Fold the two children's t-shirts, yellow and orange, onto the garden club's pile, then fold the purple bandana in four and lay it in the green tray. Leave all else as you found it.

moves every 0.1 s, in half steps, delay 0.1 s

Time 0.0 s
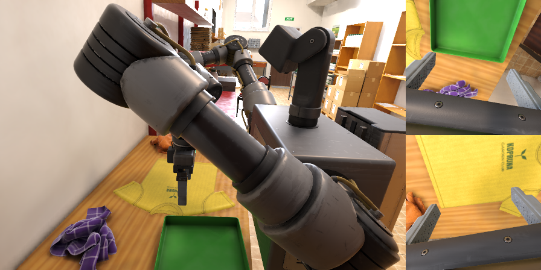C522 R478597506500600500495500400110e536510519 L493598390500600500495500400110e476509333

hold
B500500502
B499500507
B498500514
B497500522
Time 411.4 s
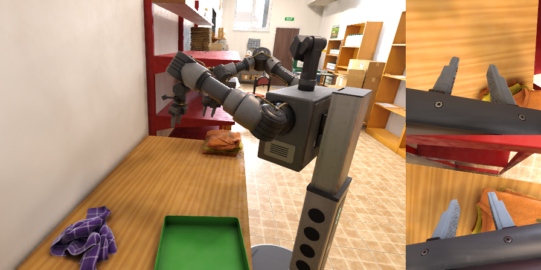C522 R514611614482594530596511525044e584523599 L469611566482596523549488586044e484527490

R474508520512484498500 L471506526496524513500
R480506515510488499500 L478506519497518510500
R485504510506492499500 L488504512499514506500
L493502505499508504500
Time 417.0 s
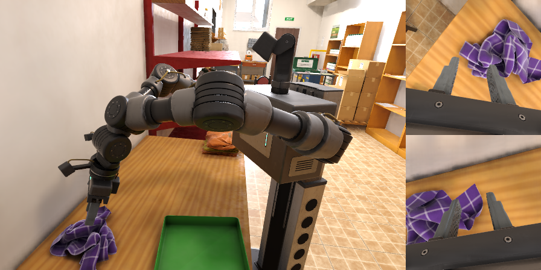C522 R407628440457590505515502599040e465539488 L430615380468594491466498594044e510531369

R477590491503514504500e507606453 L475514510499504504500
R481574495503512506500 L477512511499506504500
R485552496503508504500 L481508509499504504500
R494526497
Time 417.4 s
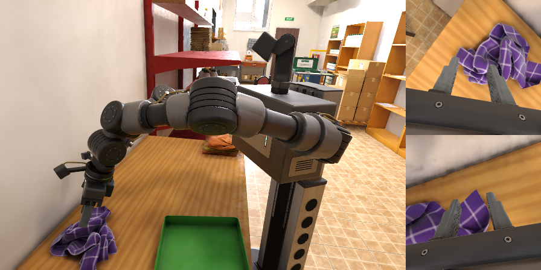C522 R403644439456589511524500597040e466559479 L426618382466593491469498595044e508534372

R498508500500502502500
hold
hold
hold
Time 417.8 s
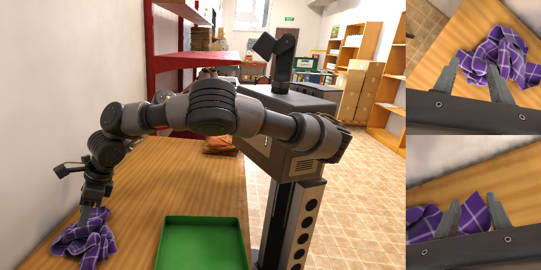C522 R402646439456589512525500597040e467563477 L425618382465593491470498595044e507535373

R498508498500498500500
R496516499500496500500 L500500500
R492528499500494502500e498532502
R490534501500494502500e499538506
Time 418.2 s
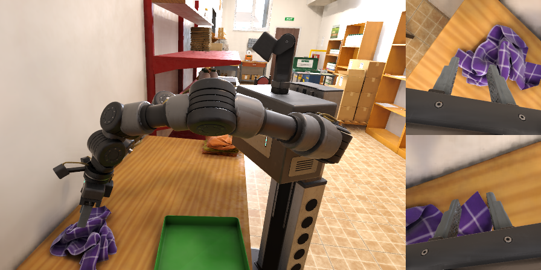C522 R402648438455589511523500597040e467564477 L425618382465593491469498595044e507535372

R494532503e498536502
R498524500500498502500e500524500
R502516498e502518498
R500514498e504516497
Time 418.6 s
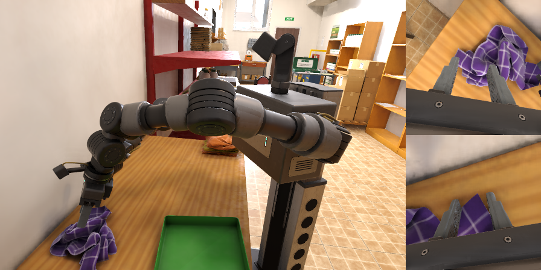C522 R401653439454588510521500598040e467570477 L425618382465593491470498595044e507535373

R500512498e503518495
R500512498
hold
hold
